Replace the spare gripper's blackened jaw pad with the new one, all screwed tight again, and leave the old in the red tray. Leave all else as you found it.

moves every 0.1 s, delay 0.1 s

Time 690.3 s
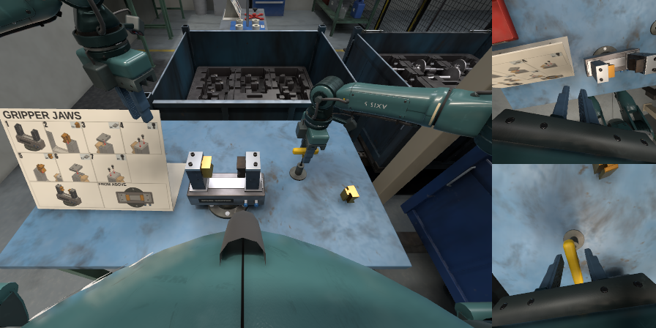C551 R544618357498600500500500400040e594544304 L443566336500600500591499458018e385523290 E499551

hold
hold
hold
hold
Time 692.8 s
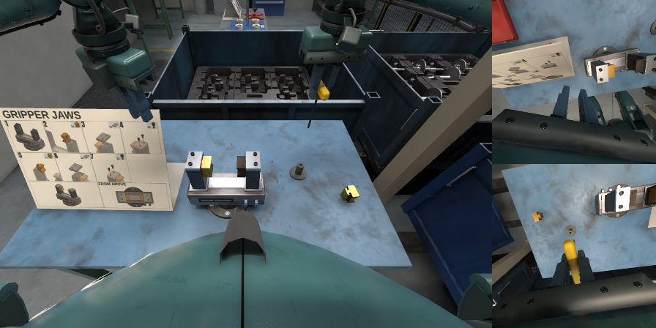C551 R538563352500600500400500493016e593518302 L443565336500600500591499458018e385523290 E499551

R469502477500516500500
R459500470500520500500
R456499469500522501500
R454499468500523501500
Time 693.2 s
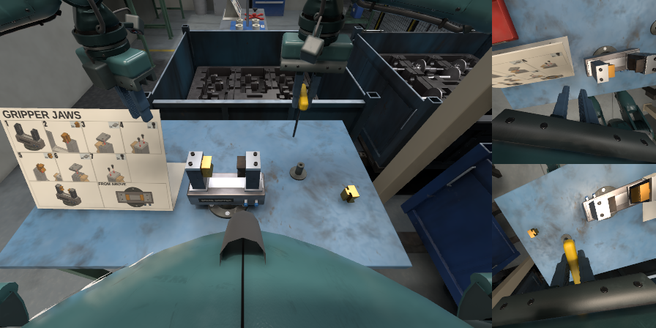C551 R525563342501600501401500516016e590516304 L443565336500600500591499458018e385523290 E499551

R454500468500523500500
R461501472499520500500
R471503479499516500500
R483504488500509501500
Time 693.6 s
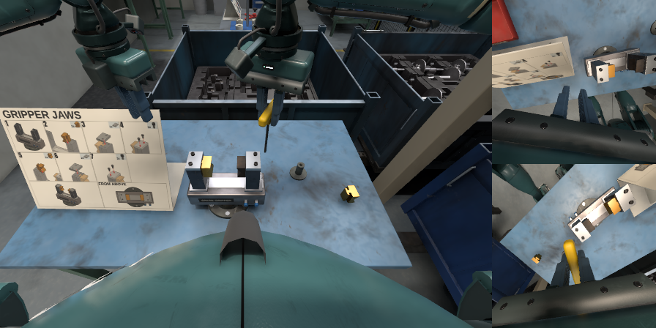C551 R506564329501600500412501548016e577512308 L443565336500600500591499458018e385523290 E499551

R494505495
R499504499
R500503500
hold
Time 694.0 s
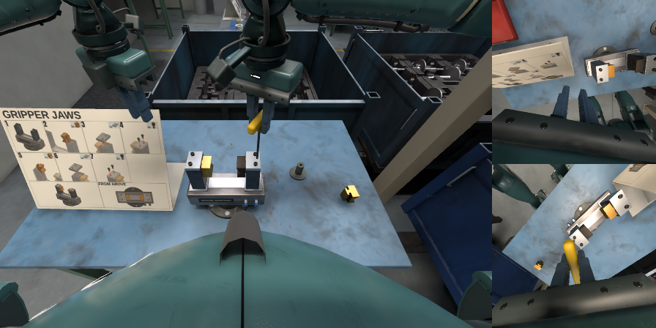C551 R504565328500600500414500550016e576512308 L443565336500600500591499458018e385523290 E499551

hold
R500500500
hold
R499501500
R498504500
R498507501
R498507501
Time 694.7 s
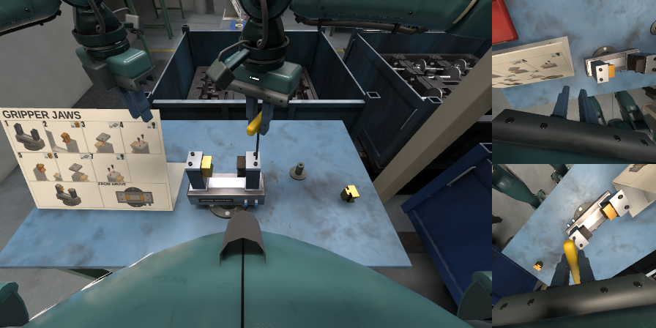C551 R503566328500600500413500550016e576513309 L443565336500600500591499458018e385523290 E499551

R499505500
R500504500
R500504500
R500503500
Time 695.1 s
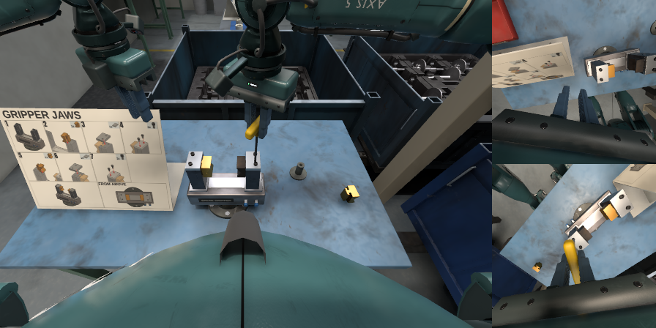C551 R503569328500600500413500550016e575514309 L443565336500600500591499458018e385523290 E499551

R500503500
R500504500
R500505500500498500500
R500505500499489500500e500500500
R500505500499478500500
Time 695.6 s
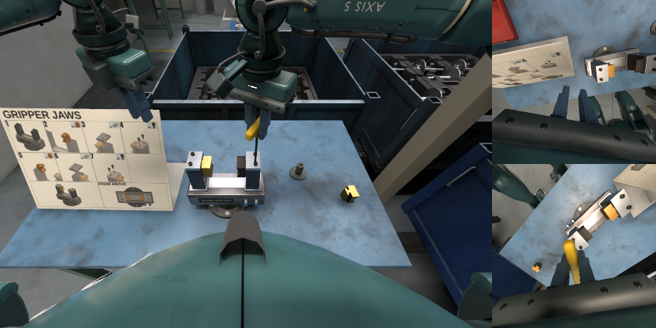C551 R503569328500600501413500549016e575514310 L443565336500600500591499458018e385523291 E499551

R500505500500474500500
R499505501500475500500
R500505501500483500500
R500505500500492500500
